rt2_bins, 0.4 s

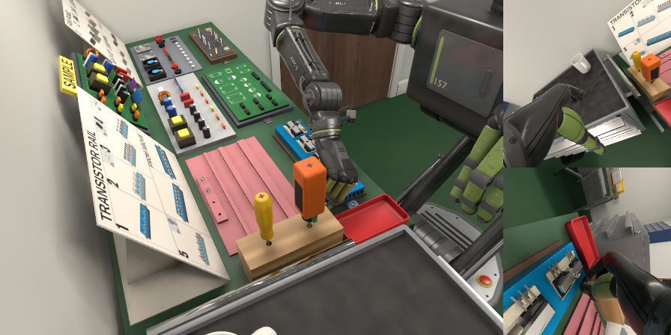R 467 12 824, 50 6 -86, -13 99 0, 0, tips 15 39 125, 17 54 126, 6 44 68, -10 41 60, -22 40 55. L 458 289 1124, 0 0 -100, -100 0 0, 96, tips 15 12 123, 21 -106 124, 4 -106 125, -13 -107 122, -28 -104 102. Base. Camera 814 425 1431, -30 -67 -68, -87 49 -10

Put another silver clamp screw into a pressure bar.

0 128 129 137 128 128 128 255 128 128 128 128 128 128 128 128 128 128 128 128 128 128 128 128 128 128 128 128 128 0 128 128 128 128 128 128 128 128 128 128 128 128 128 128 128 128 128 128
